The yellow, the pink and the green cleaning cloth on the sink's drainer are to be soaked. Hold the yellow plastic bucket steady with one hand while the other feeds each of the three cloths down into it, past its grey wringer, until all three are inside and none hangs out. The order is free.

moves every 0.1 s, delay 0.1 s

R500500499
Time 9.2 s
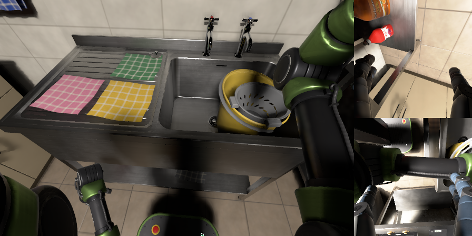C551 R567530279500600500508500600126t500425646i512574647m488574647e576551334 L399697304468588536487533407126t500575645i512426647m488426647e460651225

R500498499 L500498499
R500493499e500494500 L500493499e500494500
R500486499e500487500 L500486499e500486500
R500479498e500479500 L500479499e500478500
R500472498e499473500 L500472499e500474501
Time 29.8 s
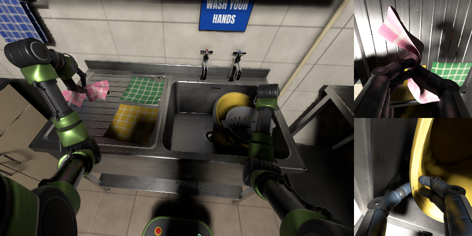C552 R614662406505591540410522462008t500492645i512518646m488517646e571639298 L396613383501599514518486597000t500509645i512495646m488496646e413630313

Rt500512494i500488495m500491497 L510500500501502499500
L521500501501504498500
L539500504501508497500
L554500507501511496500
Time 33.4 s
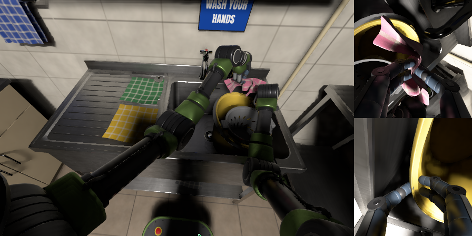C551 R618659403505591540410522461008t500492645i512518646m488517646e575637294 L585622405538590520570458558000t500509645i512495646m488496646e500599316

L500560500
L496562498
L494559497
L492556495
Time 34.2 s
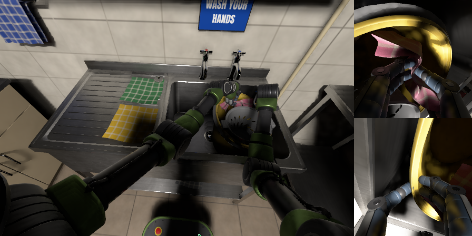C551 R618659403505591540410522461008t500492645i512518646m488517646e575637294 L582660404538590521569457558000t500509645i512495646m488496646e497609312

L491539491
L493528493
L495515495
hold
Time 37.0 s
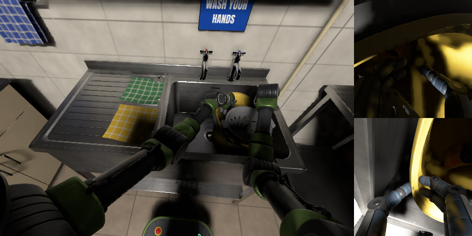C551 R618659403505591540410522461008t500492645i512518646m488517646e575637294 L580672402539590521569457558024t500521646i512480647m488480647e495613311

Lt500511500i500489500m500489500
Li500490500m500490500
hold
hold
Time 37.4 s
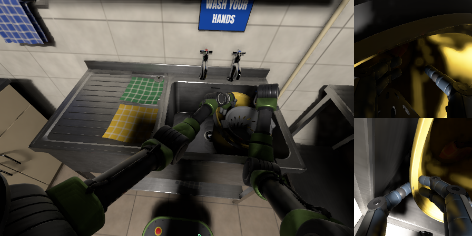C551 R618659403505591540410522461008t500492645i512518646m488517646e575637294 L580672402538590521569457558045t500532646i512470647m488470647e495613311

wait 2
L498497498
L499495499
L500489500
L502480501
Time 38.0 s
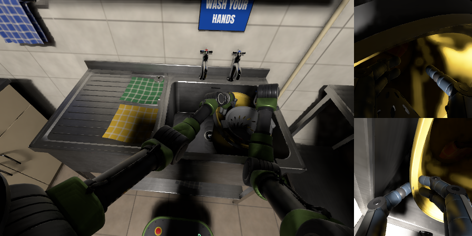C551 R618659403505591540410522461008t500492645i512518646m488517646e575637294 L580671402538590521569457558045t500532646i512470647m488470647e495613311

L505465503
L507452504
L509441505
L508437504t500501500i500499500m500499500
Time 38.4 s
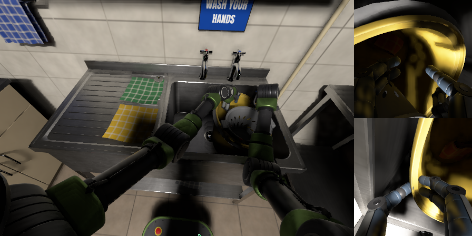C551 R618659403505591540410522461008t500492645i512518646m488517646e575637294 L582657404539590521569457558045t500532646i512470647m488470647e497610312

L503435503
L493441500t500504500i500496500m500496500
L477453495500499500500i500496500m500496500
L460469489499499501500t500505500i500495500m500495500
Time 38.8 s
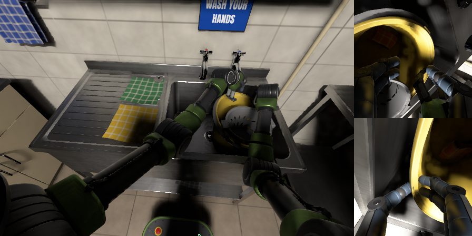C551 R617659403505591540410522461008t500492645i512518646m488517646e575637294 L581638404539590521569457558050t500534646i512467647m488467647e496608313

L445482484499498502500t500506500i500493500m500493500
L435490481499498502500i500495500m500495500
L431496478498498502500t500509500i500491500m500491500
L429499478498498502500t500505500i500495500m500495500
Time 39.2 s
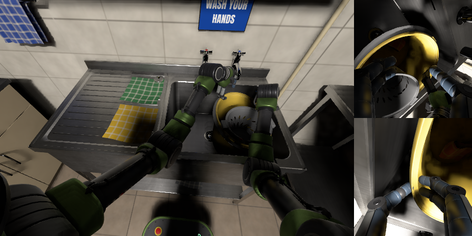C551 R618659403505591540410522461008t500492645i512518646m488517646e575637294 L559633398536591521568459560066t500542646i512459647m488459647e487623309

L429499478498498502500t500510500i500490500m500490500
L429499479498498502500t500504500i500495500m500495500
L429499480t500511500i500489500m500489500
L430499481498498502500t500505500i500495500m500495500
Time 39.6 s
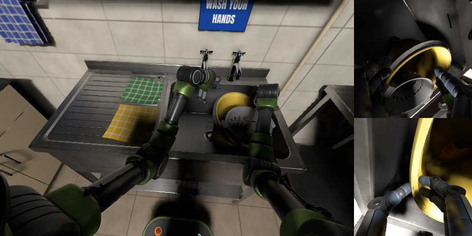C551 R618659403505591540410522461008t500492645i512518646m488517646e575637294 L539633392534592521568460562080t500549646i512452647m488452647e475634303

L430498480498498503500t500511500i500489500m500489500
L431498480498497503500t500505500i500494500m500494500
L432499479498496504500t500507499i500492499m500492499
L432500479497495505500
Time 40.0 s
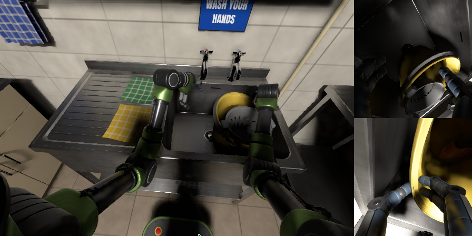C552 R614662406505591540410522462008t500492645i512518646m488517646e571639298 L510635389530593520567464565100t500559646i512442647m488442647e461643303

L432500479496493506500
L431500479496492507500
L432501479496491508500t500501500
L432502478496491508500
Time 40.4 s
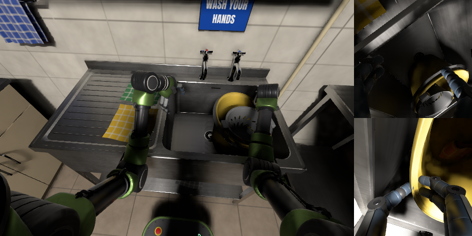C552 R614662406505591540410522462008t500492645i512518646m488517646e571639298 L487635382521596519563471572104t500561645i512440646m488440646e453647299

L431502479497491508500
L430503479497491508500
L430503479497492508500
L431502478497492508500
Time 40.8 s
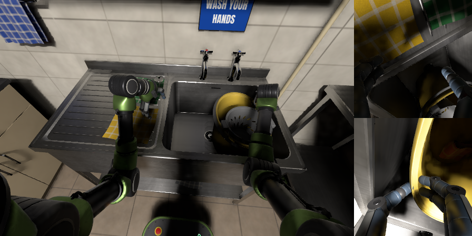C552 R614662406505591540410522462008t500492645i512518646m488517646e571639298 L464636375511598518557479579104t500561645i512440646m488440646e446650295

L433501479498492508500
L439500481498492507500
L452501486498494505500
L466501491499495504500
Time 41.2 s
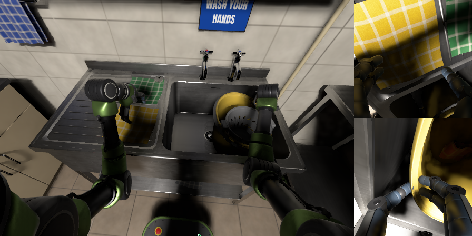C552 R614662406505591540410522462008t500492645i512518646m488517646e571639298 L446636370504598517552484584104t500561645i512440646m488440646e439651292

L481501495
hold
hold
hold
